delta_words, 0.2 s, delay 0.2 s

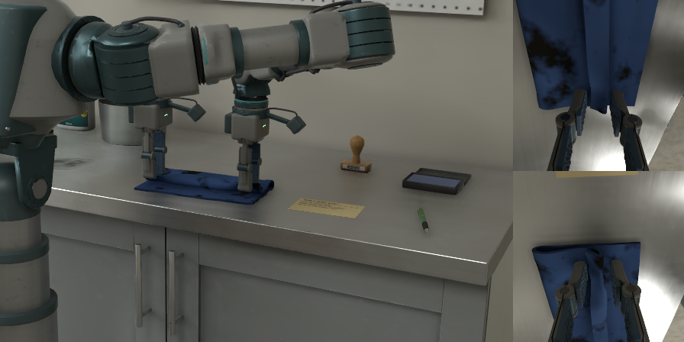R -5 447 1562, -1 100 0, -36 0 -93, 26. L -192 445 1630, 1 100 0, -35 0 -94, 26. Camera 479, 1 26 96, 100 -2 0

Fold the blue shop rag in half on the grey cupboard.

R left 10 up 2 near 30 tipnear 7 tipleft 2 L left 11 up 1 near 29 tipnear 6 tipleft 2
